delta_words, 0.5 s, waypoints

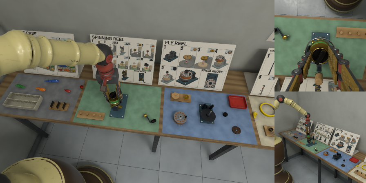R -144 721 457, 0 100 0, -100 0 4, 40. Base. Camera 932, -2 84 55, 100 2 0

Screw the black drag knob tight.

R down 4 away 1 tipaway 1 cw 63 close 9 B500500500
